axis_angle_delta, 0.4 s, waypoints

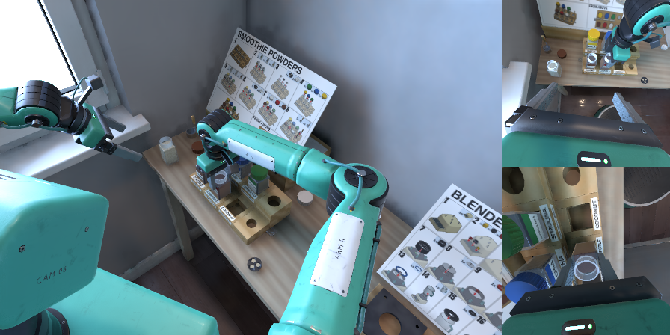R 591 67 888, 0 0 -100, -88 48 0, 45. L 490 262 1066, 50 -37 -79, -60 -80 0, 110. Base. Camera 64 -219 1624, 62 22 -75, 36 -93 2

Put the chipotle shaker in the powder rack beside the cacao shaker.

right position: -0.1 0.0 -0.8; gripper: 3.9
left position: 0.0 0.0 0.0
base: 0.0 0.0 0.0
